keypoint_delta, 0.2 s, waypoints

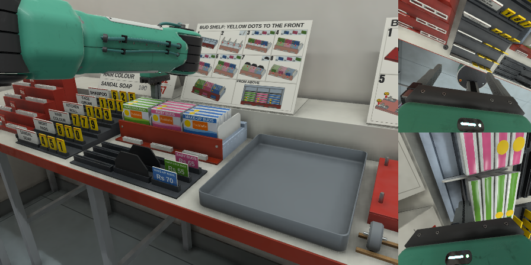R -170 294 1046, -5 100 -7, -53 -8 -84, 3. L -585 124 996, 0 100 0, 95 0 -33, 110. Base. Camera 1226, -2 38 93, 100 5 0

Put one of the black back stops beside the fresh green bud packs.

R500501501507501511492499487 L500500500 B500500500
